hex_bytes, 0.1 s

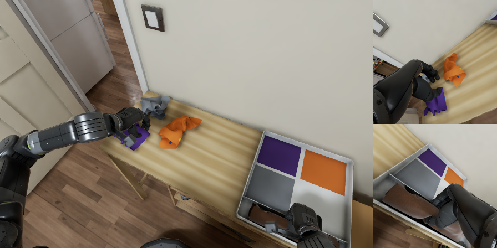R 293 730 126, 0 100 0, 43 0 90, 22, tips 16 15 126, 22 53 126, 3 52 128, -13 54 121, -28 49 109. L -187 592 403, 7 99 12, -48 14 -87, 19, tips 15 -30 125, 24 -64 125, 6 -64 125, -10 -40 66, -22 -39 59. Base. Camera 1613, -4 81 58, 100 5 0

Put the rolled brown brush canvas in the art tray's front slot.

800800800800800800EC6800800800800800800800800800800800800800800800800800800800800800CC1800800800800800800800800800800800800800800800800800800
